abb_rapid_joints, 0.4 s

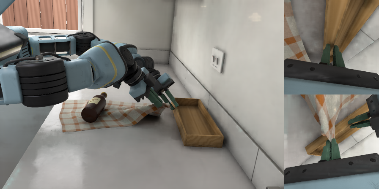R joints 127 5 -95 74 -118 62 -87, 676 67 98, 66 22 -72, 11 92 38, 2. L joints -57 144 76 71 104 -30 106, 746 174 47, 60 -49 -63, 72 -2 70, 10. Torso joints 381. Base. Camera 597 -811 433, 2 94 -33, 100 0 6
T_ROB_R: MoveAbsJ [126.5,5.3,-95.1,74.1,-118.2,61.8,-86.7], vmax, fine, tool0;
T_ROB_R: g_MoveTo 2.3;
T_ROB_L: MoveAbsJ [-56.9,144.3,76.2,71.1,104.2,-30.1,106.5], vmax, fine, tool0;
T_ROB_L: g_MoveTo 9.6;
Set_torso [381.0];
Set_base [0.0,0.0,0.0];

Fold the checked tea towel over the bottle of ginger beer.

T_ROB_R: MoveAbsJ [126.5,5.2,-95.1,73.8,-118.2,61.7,-86.9], vmax, fine, tool0;
T_ROB_R: g_MoveTo 0.0;
T_ROB_L: MoveAbsJ [-58.1,145.1,76.6,69.3,104.9,-30.2,104.8], vmax, fine, tool0;
T_ROB_L: g_MoveTo 16.6;
Set_base [0.0,-0.1,0.0];
